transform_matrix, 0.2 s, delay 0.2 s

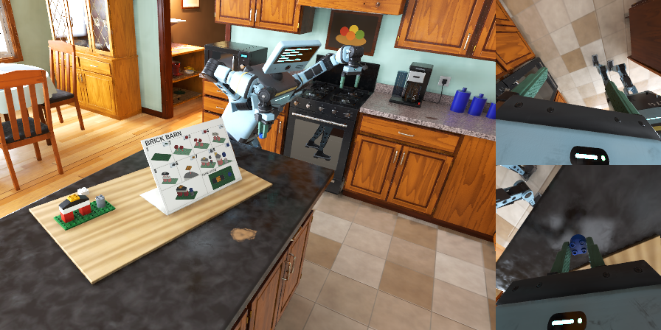R 326 -459 145, 0 0 -100, 92 -40 0, 30. L 470 303 293, 0 0 -100, -47 -88 1, 110. Base. Camera 1182 -1875 831, -49 74 -47, 81 58 7
right matrix: 0.402 0.915 -0.001 0.326 0.915 -0.402 0.000 -0.459 0.000 -0.001 -1.000 0.145; gripper: 0.030
left matrix: 0.883 -0.469 -0.003 0.470 -0.469 -0.883 -0.004 0.303 0.000 0.005 -1.000 0.293; gripper: 0.110
base: 0.000 0.000 0.000

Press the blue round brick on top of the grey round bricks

right matrix: 0.402 0.915 0.000 0.326 0.915 -0.402 0.002 -0.460 0.002 0.000 -1.000 0.145; gripper: 0.000
left matrix: 0.883 -0.469 -0.003 0.471 -0.469 -0.883 -0.002 0.302 -0.001 0.004 -1.000 0.293
base: -0.129 -0.024 0.125
